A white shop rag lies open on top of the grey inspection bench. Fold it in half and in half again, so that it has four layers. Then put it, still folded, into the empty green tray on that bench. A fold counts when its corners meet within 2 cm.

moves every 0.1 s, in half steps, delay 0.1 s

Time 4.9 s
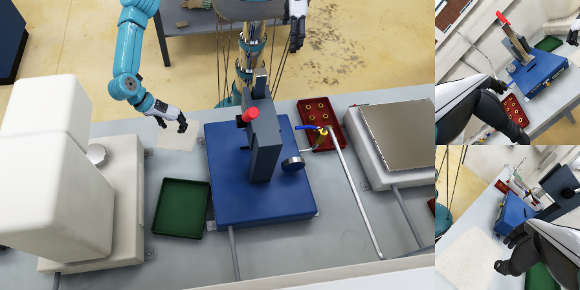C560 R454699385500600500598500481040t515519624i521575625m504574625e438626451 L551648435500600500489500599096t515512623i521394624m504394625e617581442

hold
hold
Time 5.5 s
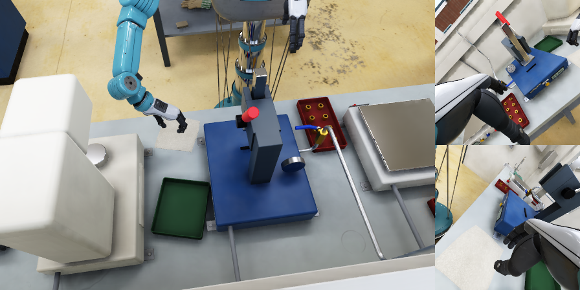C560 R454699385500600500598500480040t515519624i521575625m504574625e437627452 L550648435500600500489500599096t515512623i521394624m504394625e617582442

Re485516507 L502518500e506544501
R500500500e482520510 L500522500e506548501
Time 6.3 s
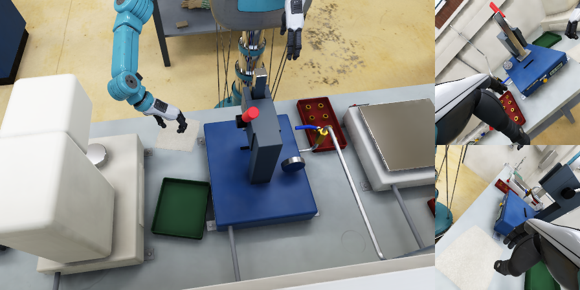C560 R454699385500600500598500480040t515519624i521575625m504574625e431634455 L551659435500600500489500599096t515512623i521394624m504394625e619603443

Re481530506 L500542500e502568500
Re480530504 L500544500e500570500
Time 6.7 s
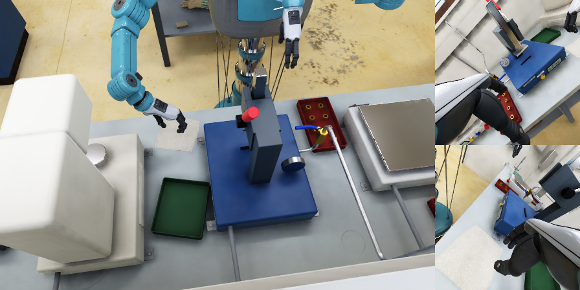C560 R454699385500600500598500480040t515519624i521575625m504574625e426640456 L551668435500600500489500599096t515512623i521394624m504394625e619618443

Re484530501 L500546500e500572500
Re486530501 L500548500e498572500
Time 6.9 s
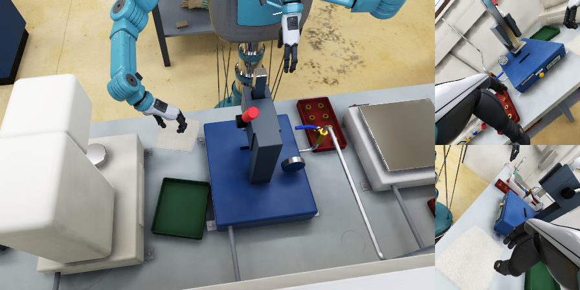C560 R454699385500600500598500480040t515519624i521575625m504574625e424644456 L551673435500600500489500599096t515512623i521394624m504394625e619625442

Re486528501 L500548500e498572500
Re485528499 L500546500e498570500
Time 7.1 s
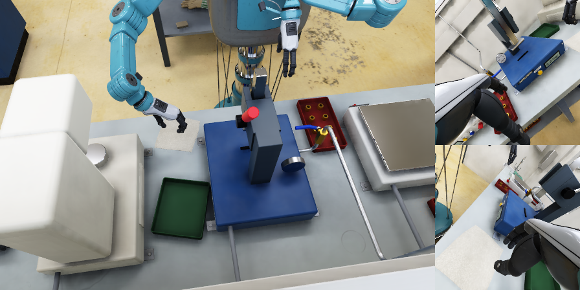C560 R454698385500600500598500480040t515519624i521575625m504574625e423647456 L551678435500600500489500599096t515512623i521394624m504394625e619633443

Re485528499 L500544500e498568498
Re487530498 L500542500e495562497
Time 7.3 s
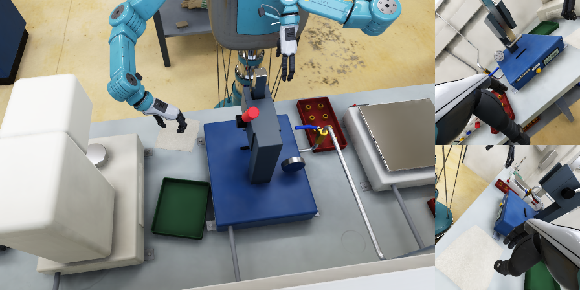C560 R454698385500600500598500480040t515519624i521575625m504574625e421650456 L551683435500600500489500599096t515512623i521394624m504394625e619640443

Re487528498 L500540500e496550493
Re489528496 L500538500e496538489
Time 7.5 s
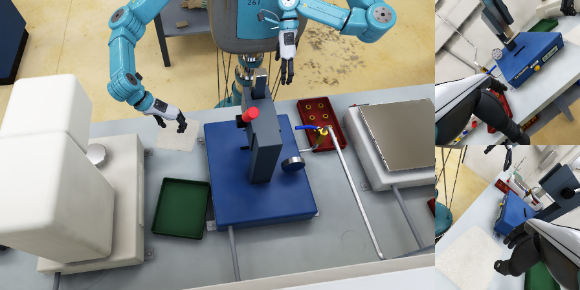C560 R454698385500600500598500480040t515519624i521575625m504574625e420653456 L551687435500600500489500599096t515512623i521394624m504394625e618647442

R500502500e489528496 L500536500e495532485
Re491524496 L500532500e495526485
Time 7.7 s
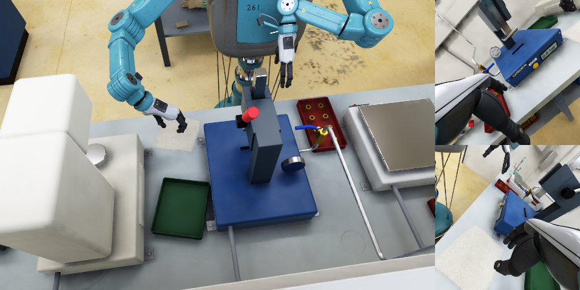C560 R454698385500600500598500480040t515519624i521575625m504574625e419655456 L551691435500600500489500599096t515512623i521394624m504394625e618651441

Re493520497 L498530500e498522488
Re495516497 L498524500e498518490
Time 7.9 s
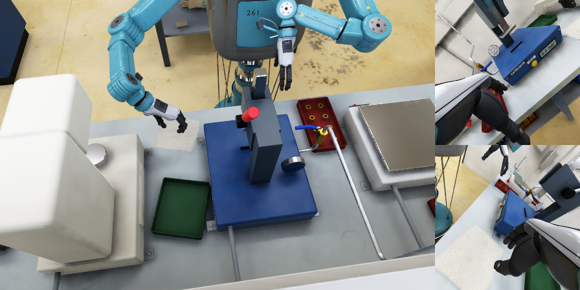C560 R454699385500600500598500480040t515519624i521575625m504574625e418658455 L551695435500600500489500599096t515512623i521394624m504394625e618654439

Re495514497 L500520500e498514492
R500502500 L500518500e498512492
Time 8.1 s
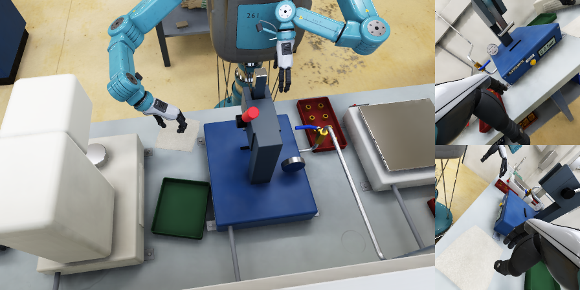C560 R454698385500600500598500480040t515519624i521575625m504574625e417660455 L551697435500600500489500599096t515512623i521394624m504394625e617656438

L500514500e499508494
R500502500 L500508500
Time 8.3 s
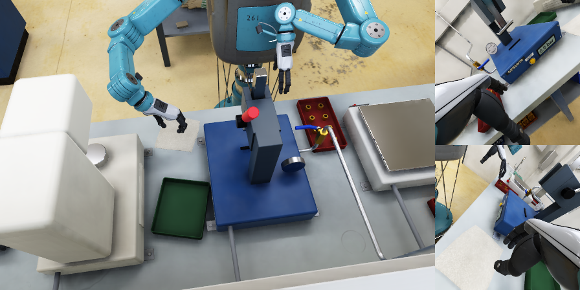C560 R454699385500600500598500480040t515519624i521575625m504574625e417661455 L551699435500600500489500599096t515512623i521394624m504394625e617658438

hold
hold
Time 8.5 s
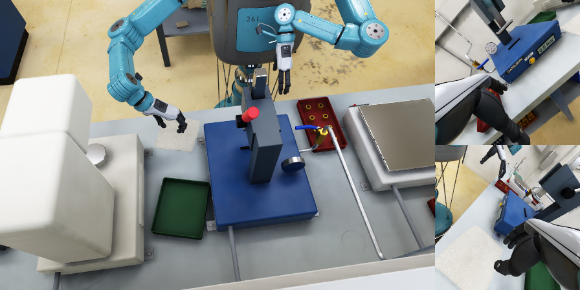C560 R454699385500600500598500480040t515519624i521575625m504574625e416662455 L551699435500600500489500599096t515512623i521394624m504394625e617658437

hold
R501528516500498500500
R503552534500496498500
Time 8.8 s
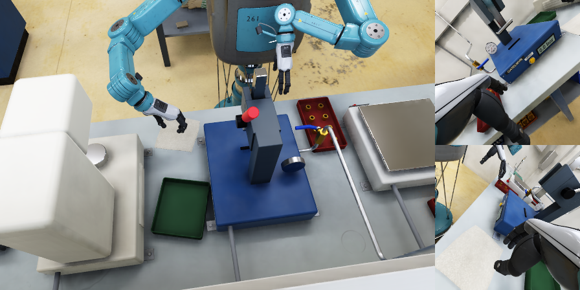C560 R454699385500600500598500480040t515519624i521575625m504574625e417662455 L551699435500600500489500599096t515512623i521394624m504394625e617658437

R502562540500494498500
R503560534
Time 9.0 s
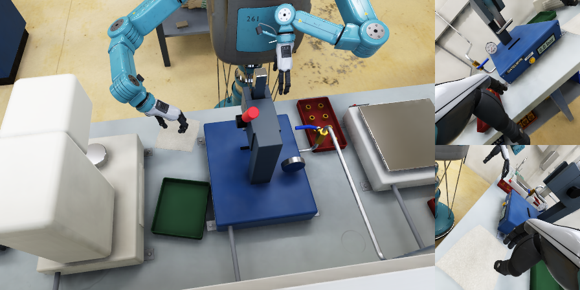C560 R454704388500600500598500481040t515519624i521575625m504574625e415663458 L551699435500600500489500599096t515512623i521394624m504394625e617658437

R502556522500498500500
R501550514500498500500
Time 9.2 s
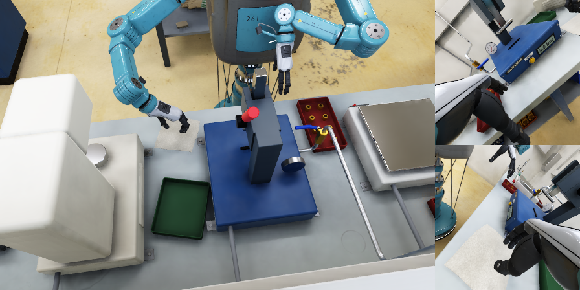C560 R455710392500600500599500483040t515519624i521575625m504574625e414664461 L551699435500600500489500599096t515512623i521394624m504394625e617658437

R501540506
R500532502
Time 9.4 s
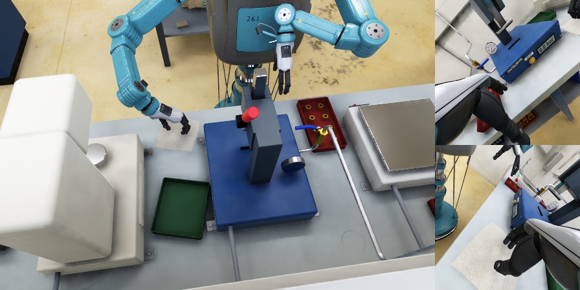C560 R455715394500600500599500484040t515519624i521575625m504574625e414666463 L551699435500600500489500599096t515512623i521394624m504394625e617658437

R500518500
hold
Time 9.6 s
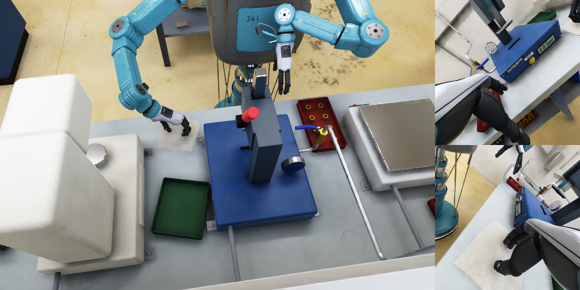C560 R455719394501600500599499484040t515519624i521575625m504574625e414667463 L551699435500600500489500599096t515512623i521394624m504394625e617658437

hold
R500508500t500503500i500498500m500498500
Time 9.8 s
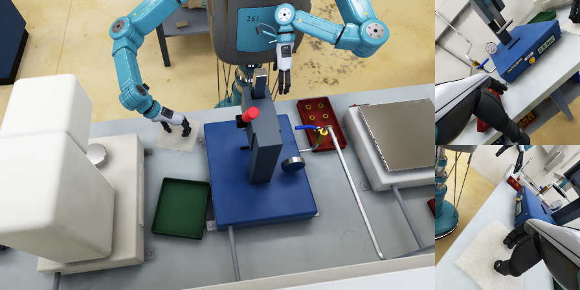C560 R455719394500600500599500484040t515519624i521574625m504574625e414667463 L551699435500600500489500599096t515512623i521394624m504394625e617658437

Rt500502500i500499500m500499500
Rt500506500i500497500m500498500
Rt500510498i500494499m500497499
Rt500511498i500494499
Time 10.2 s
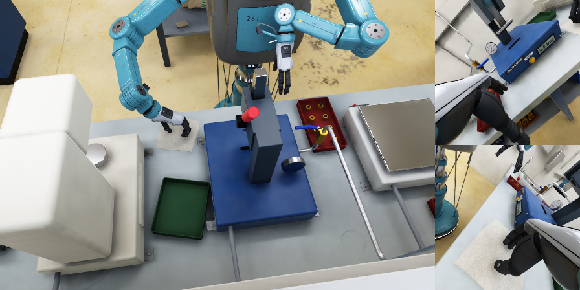C560 R455719394500600499599500484037t515521624i521573625m504573625e414667463 L551699435500600500489500599096t515512623i521394624m504394625e617658437

Rt501509498i500495499m500497499
Ri500497500m500498500
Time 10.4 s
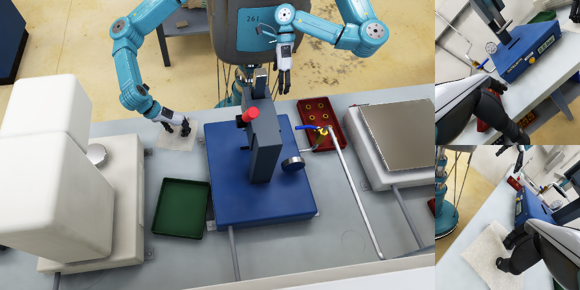C560 R455719394500600499599499484027t515528623i521569624m504570624e414667463 L551699435500600500489500599096t515512623i521394624m504394625e617658437

R498506500t500503500i500497500m500498500
Rm500498500
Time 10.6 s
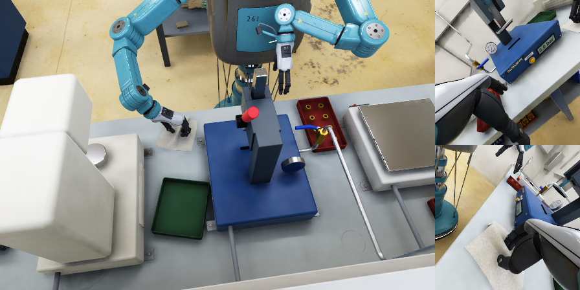C560 R455719394501600499599499484021t516532622i521567624m504569624e414667463 L551699435500600500489500599096t515512623i521394624m504394625e617658437

Rt500502500i500497500m500498500
Rt500502500m500498500
Rt500503500i500498500m500498500
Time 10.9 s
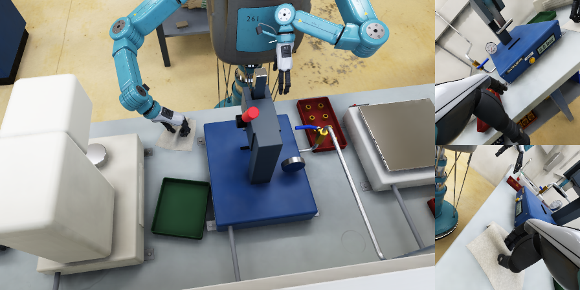C560 R455719394501600499599499484017t516533622i521564624m504567624e414667463 L551699435500600500489500599096t515512623i521394624m504394625e617658437

Ri500498500m500498500
Rt500503500i500498500m500498500
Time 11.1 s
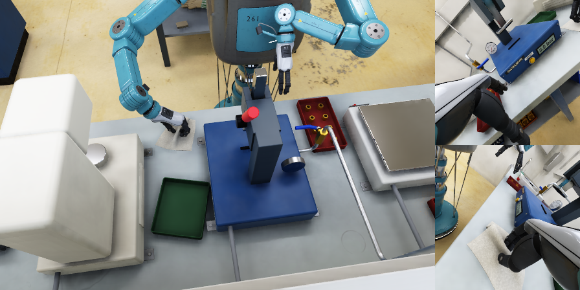C560 R455719394501600499599499484014t516535622i521563624m504565624e414667463 L551699435500600500489500599096t515512623i521394624m504394625e617658437

Ri500498500m500498500
Rt500502500i500498500m500498500
Rt500502500i500498500m500498500
Rm500498500
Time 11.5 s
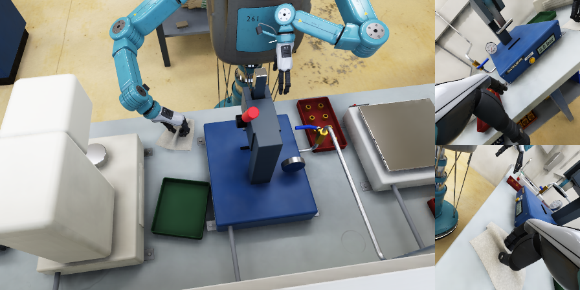C560 R455719394501600499599499484009t516538622i521560623m504563624e414667463 L551699435500600500489500599096t515512623i521394624m504394625e617658437

Ri500498500m500498500
Rt500502499m500498500
hold
Rt500502500i500499500m500499500
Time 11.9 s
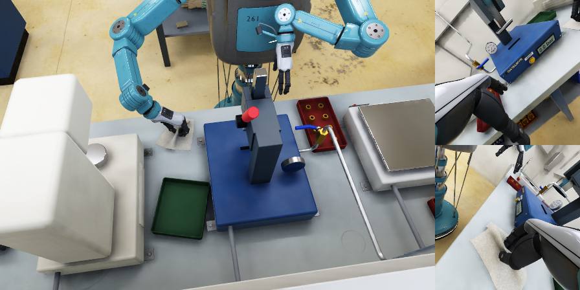C560 R455719394501600499599499484005t516539622i521558623m504561624e414667463 L551699435500600500489500599096t515512623i521394624m504394625e617658437

hold
hold
Rt500501500i500499501m500499501
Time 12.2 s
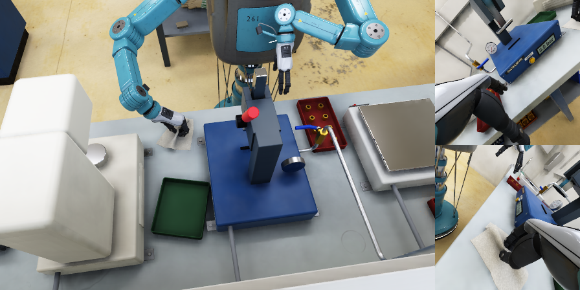C560 R455719394501600499599499484002t516541622i521557623m504560624e415667463 L551699435500600500489500599096t515512623i521394624m504394625e617658437

R498500500i500498500
R494488501t500502500m500498500
R492474502i500498500m500498500
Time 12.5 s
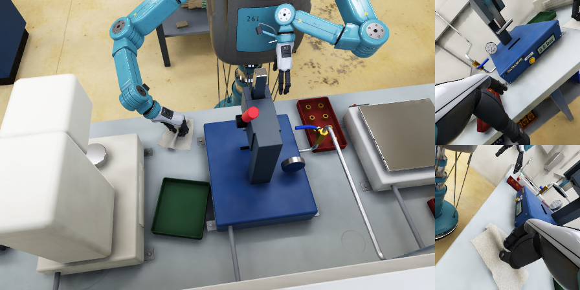C560 R455719394501600500599499484002t516541622i521557624m504559624e414667463 L551699435500600500489500599096t515512623i521394624m504394625e617658437

R492464502
R492460502500500502500t500503499i500497499m500498500
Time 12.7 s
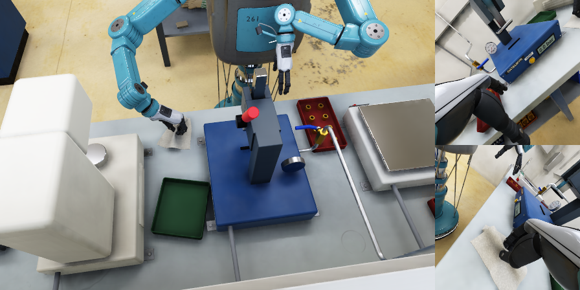C560 R454716394500600500599500484001t516541622i521557624m504558624e414666463 L551699435500600500489500599096t515512623i521394624m504394625e617658437

R488458500501500506500t500504499i500496499
R480456502503500514500m500498500
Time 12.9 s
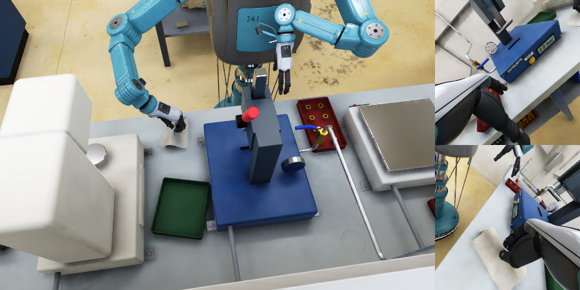C560 R453712394499600500599501484000t516541622i521556624m504557624e413664463 L551699435500600500489500599096t515512623i521394624m504394625e617658437

R472456504504500522500
R466458505506500527500
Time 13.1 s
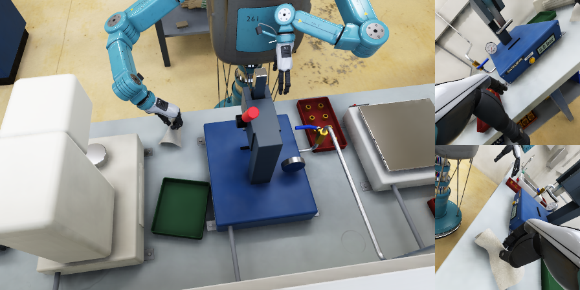C560 R450707394494600501599506484000t516542622i521556624m504556624e412662463 L551699435500600500489500599096t515512623i521394624m504394625e617658437

R462466506507500533500t500504499i499496499
R460476506506500538500m500498500
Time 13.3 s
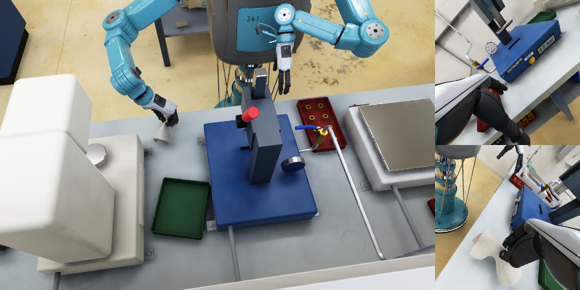C560 R446703395483599503597517484000t516542622i521556625m504556624e412659462 L551699435500600500489500599096t515512623i521394624m504394625e617658437

R458488506506500538500t500505498m500498499
R456496505506500538500i500495498
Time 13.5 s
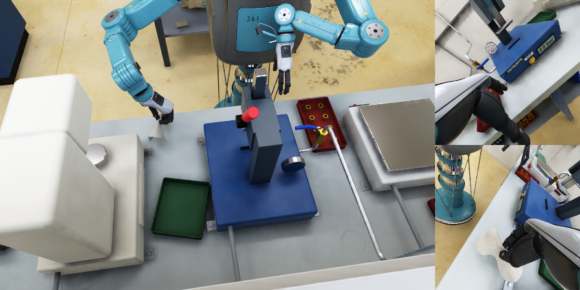C560 R442700396470595505594531485000t516542623i520556625m504555625e412657460 L551699435500600500489500599096t515512623i521394624m504394625e617658437

R456504505508500537500
R456510505508500537500
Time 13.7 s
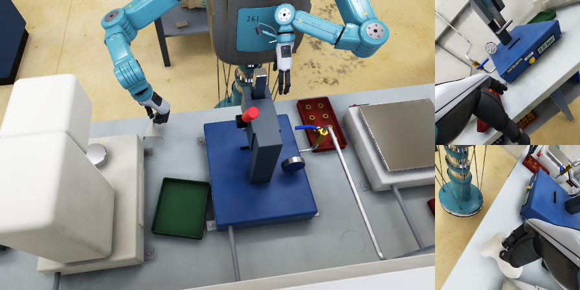C560 R436700396457590507589543486000t516542622i521556625m504555624e412656459 L551699435500600500489500599096t515512623i521394624m504394625e617658437

R455514507506500538500
R462510506504500530500
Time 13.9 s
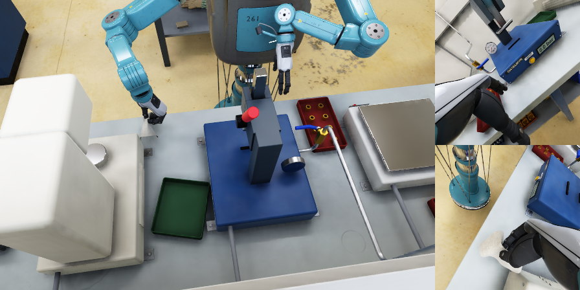C560 R431701397446583509582555487000t516542622i521556624m504555624e413656458 L551699435500600500489500599096t515512623i521394624m504394625e617658437

R480504504501500516500
hold
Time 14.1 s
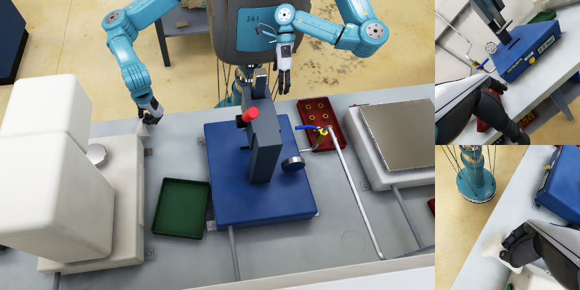C560 R427702398438578510577563487000t516542622i521556624m504555624e413656457 L551699435500600500489500599096t515512623i521394624m504394625e617658437

hold
hold
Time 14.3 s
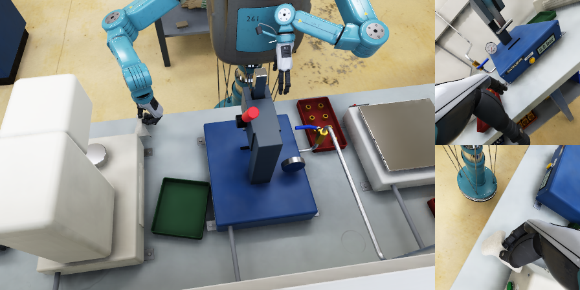C560 R427702398437577510576564487000t516542622i521556624m504555624e413656458 L551699435500600500489500599096t515512623i521394624m504394625e617658437

hold
hold
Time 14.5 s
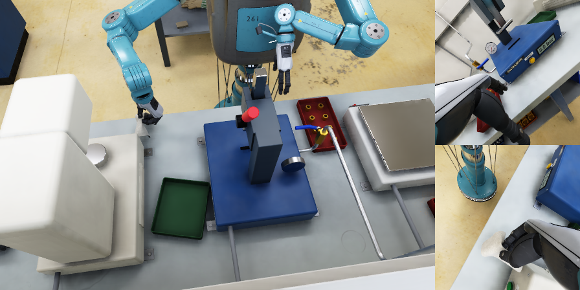C560 R427702398437577510576564487000t516542622i521556624m504555624e413656458 L551699435500600500489500599096t515512623i521394624m504394625e617658437

hold
hold
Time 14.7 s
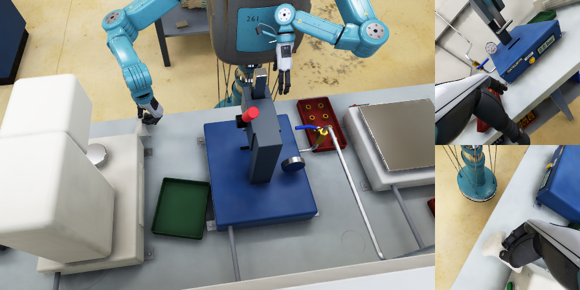C560 R427702398437577510576564487000t516542622i521556624m504555624e413656458 L551699435500600500489500599096t515512623i521394624m504394625e617658437

hold
hold
